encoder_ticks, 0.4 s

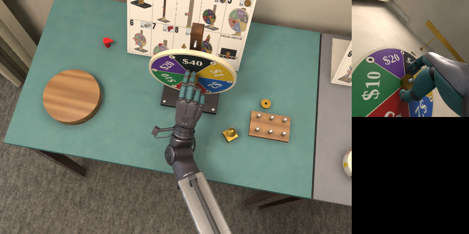R joints -15 69 177 29 68 -33, 831 113 237, 95 -32 3, -4 -2 100, 59, tips 15 8 122, 24 82 123, 6 82 123, -9 31 75, -18 31 66. Torso joints 703. Base. Camera 422 194 1131, 32 -3 -95, -11 -99 0
1872,2834,177,2377,2826,1671,59,15,8,122,24,82,123,6,82,123,-9,31,75,-18,31,66,703,0,0,2048

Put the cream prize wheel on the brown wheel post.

1880,2831,171,2368,2800,1694,39,15,21,122,24,72,123,6,72,123,-8,32,78,-18,32,71,703,0,0,2048
